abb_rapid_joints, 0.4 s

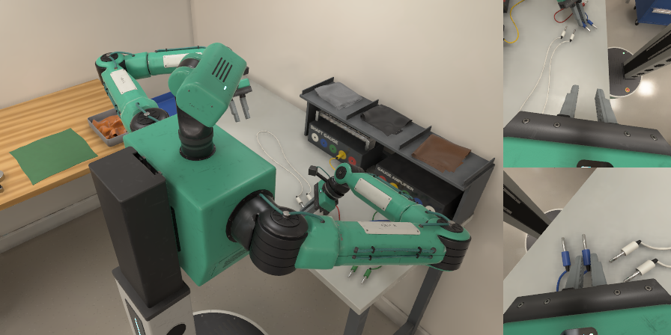R joints 76 32 -98 107 109 -62 -70, 425 -11 867, -42 42 -80, 72 70 -1, 13. L joints 100 82 -95 118 127 -78 -65, 435 319 1070, -11 -58 -80, -99 17 1, 29. Torso joints 642. Base. Camera -351 -667 1891, 49 59 -64, 76 -64 0
T_ROB_R: MoveAbsJ [75.6,32.4,-97.9,106.5,108.5,-62.4,-69.6], vmax, fine, tool0;
T_ROB_R: g_MoveTo 12.6;
T_ROB_L: MoveAbsJ [99.9,81.7,-94.7,118.4,126.6,-78.1,-65.3], vmax, fine, tool0;
T_ROB_L: g_MoveTo 28.8;
Set_torso [642.3];
Set_base [0.0,0.0,0.0];

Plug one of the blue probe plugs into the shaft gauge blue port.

T_ROB_R: MoveAbsJ [77.9,36.6,-95.6,108.9,109.0,-60.9,-62.1], vmax, fine, tool0;
T_ROB_R: g_MoveTo 0.0;
